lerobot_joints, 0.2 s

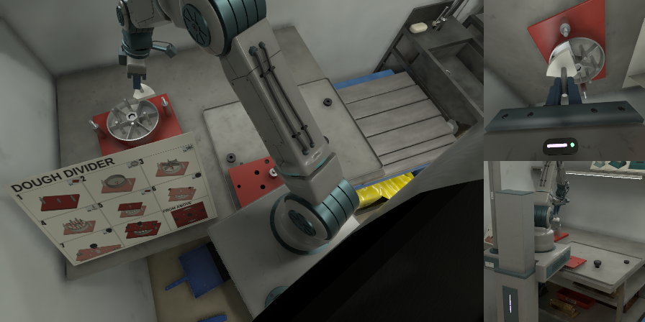R joints -13 40 0 85 21 46 111, 650 198 184, 11 29 -95, -93 36 0, 11. Torso joints 609. Base. Camera 15 224 809, 36 -24 -90, -51 -86 2
{"j1.pos": -13.2, "j2.pos": 39.8, "j3.pos": -0.1, "j4.pos": 85.3, "j5.pos": 21.0, "j6.pos": 46.4, "j7.pos": 111.0, "grip.pos": 10, "t1.pos": 608.6, "forward.pos": 0.0, "left.pos": 0.0, "turn_left.pos": 0.0}

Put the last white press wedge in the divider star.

{"j1.pos": -14.8, "j2.pos": 42.4, "j3.pos": -0.3, "j4.pos": 84.7, "j5.pos": 21.6, "j6.pos": 43.4, "j7.pos": 112.8, "grip.pos": 0, "t1.pos": 608.6, "forward.pos": 0.1, "left.pos": 0.0, "turn_left.pos": 0.0}
